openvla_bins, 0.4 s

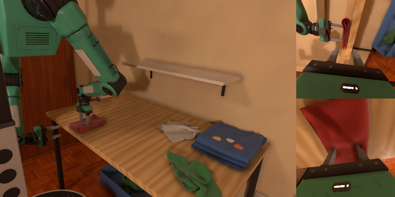R -406 151 1257, -9 96 26, 75 23 -62, 65. L -532 194 1166, 69 -16 70, -7 95 29, 46. Base. Camera 584, 4 -95 -32

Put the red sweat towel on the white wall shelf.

116 131 117 128 128 128 152 128 128 128 128 128 128 106 128 128 128
